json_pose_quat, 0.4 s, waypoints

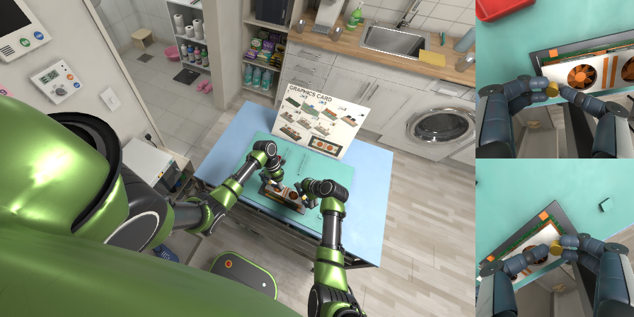R 518 -88 75, -1 -1 -100, -53 -85 1, 15, tips 0 -17 129, 12 15 131, -12 15 130. L 518 75 75, 0 1 -100, -31 -95 -1, 14, tips 0 15 128, 12 -17 130, -12 -15 129. Base. Camera 95 31 948, 47 24 -85, 46 -89 0
{"right": {"position": [0.518, -0.088, 0.075], "rotation": [0.007, 0.961, -0.278, -0.002], "gripper": 0.015, "thumb": [0.000, -0.017, 0.129], "index": [0.012, 0.015, 0.131], "middle": [-0.012, 0.015, 0.130]}, "left": {"position": [0.518, 0.075, 0.075], "rotation": [0.004, -0.988, 0.156, 0.002], "gripper": 0.014, "thumb": [0.000, 0.015, 0.128], "index": [0.012, -0.017, 0.130], "middle": [-0.012, -0.015, 0.129]}, "base": [0.000, 0.000, 0.000]}

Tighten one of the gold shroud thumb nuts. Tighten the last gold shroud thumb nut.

{"right": {"position": [0.516, -0.087, 0.075], "rotation": [0.002, 0.968, 0.250, 0.000], "gripper": 0.016, "thumb": [0.000, -0.018, 0.129], "index": [0.012, 0.017, 0.131], "middle": [-0.012, 0.016, 0.130]}, "left": {"position": [0.521, 0.075, 0.075], "rotation": [0.002, -0.930, -0.367, 0.000], "gripper": 0.017, "thumb": [0.000, 0.017, 0.129], "index": [0.012, -0.017, 0.131], "middle": [-0.012, -0.016, 0.130]}}
